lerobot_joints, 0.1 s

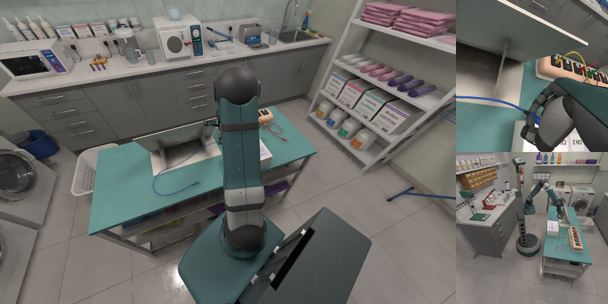R joints 37 30 111 22 16, 472 -277 142, -16 32 -93, 60 -72 -35, 0, tips 17 35 106, 19 55 108, 6 45 63. Torso joints 668. Base. Head -44 50. Camera -5 120 815, 46 -44 -77, -69 -72 0
{"j1.pos": 36.6, "j2.pos": 29.9, "j3.pos": 111.1, "j4.pos": 21.8, "j5.pos": 15.7, "grip.pos": 0, "thumb_x.pos": 17.4, "thumb_y.pos": 35.2, "thumb_z.pos": 106.0, "index_x.pos": 18.6, "index_y.pos": 55.1, "index_z.pos": 107.9, "middle_x.pos": 6.2, "middle_y.pos": 44.8, "middle_z.pos": 62.9, "t1.pos": 668.4, "forward.pos": 0.0, "left.pos": 0.0, "turn_left.pos": 0.0, "pan.pos": -43.6, "tilt.pos": 50.5}

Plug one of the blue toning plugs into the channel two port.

{"j1.pos": 40.7, "j2.pos": 35.3, "j3.pos": 101.2, "j4.pos": 32.2, "j5.pos": 25.4, "grip.pos": 0, "thumb_x.pos": 19.5, "thumb_y.pos": 47.9, "thumb_z.pos": 99.8, "index_x.pos": 21.7, "index_y.pos": 43.2, "index_z.pos": 99.9, "middle_x.pos": 6.2, "middle_y.pos": 44.8, "middle_z.pos": 62.9, "t1.pos": 668.3, "forward.pos": 0.0, "left.pos": 0.0, "turn_left.pos": 0.0, "pan.pos": -43.7, "tilt.pos": 50.5}
